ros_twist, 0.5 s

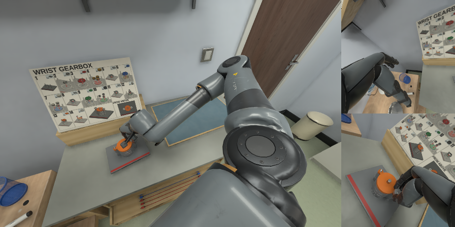R 486 -98 94, 0 0 -100, 97 25 0, 16, tips 15 29 123, 25 59 125, 6 63 125, -13 42 57. L 480 219 431, 0 0 -100, -92 -40 0, 96, tips 17 13 122, 29 -106 123, 6 -107 125, -18 -107 121. Base. Head -38 45. Camera 114 -49 597, 55 -44 -71, -62 -78 0

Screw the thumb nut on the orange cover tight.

right_twist: {linear: {x: 0.003, y: 0.000, z: 0.000}, angular: {x: 0.01, y: -0.01, z: -1.07}}
right_gripper: {position: 0.001}
right_thumb: {thumb_x: 0.000, thumb_y: 0.000, thumb_z: 0.000}
right_index: {index_x: 0.000, index_y: 0.000, index_z: 0.000}
right_middle: {middle_x: 0.000, middle_y: 0.000, middle_z: 0.000}
right_ring: {ring_x: 0.000, ring_y: 0.000, ring_z: 0.000}
left_twist: {linear: {x: 0.000, y: 0.000, z: 0.000}, angular: {x: 0.00, y: 0.00, z: 0.00}}
left_gripper: {position: 0.096}
left_thumb: {thumb_x: 0.000, thumb_y: 0.000, thumb_z: 0.000}
left_index: {index_x: 0.000, index_y: 0.000, index_z: 0.000}
left_middle: {middle_x: 0.000, middle_y: 0.000, middle_z: 0.000}
left_ring: {ring_x: 0.000, ring_y: 0.000, ring_z: 0.000}
cmd_vel: {linear: {x: 0.000, y: 0.000}, angular: {z: 0.000}}
head: {pan: 0.00, tilt: 0.00}
